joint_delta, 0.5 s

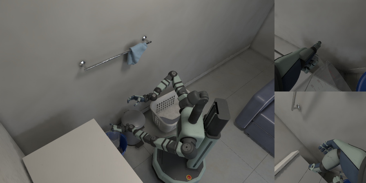R joints 122 66 57 133 -4 41 9, 531 -127 836, 51 86 -1, 86 -51 0, 55, tips 13 6 104, 18 73 105, 4 74 105, -10 74 102. L joints 58 -18 77 22 -22 49 -104, 696 -49 472, 64 24 -73, -76 9 -64, 0, tips 55 -80 67, 19 -34 51, 4 -38 49, -10 -36 43. Torso joints 380. Camera 472 939 2191, 2 -66 -75, -99 -11 8

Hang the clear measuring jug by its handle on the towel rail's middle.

R500500500500500500500501t500500500i500500500m500501501r500500500 L501505502511496505494500t499500500i501499498m500499498r500499498
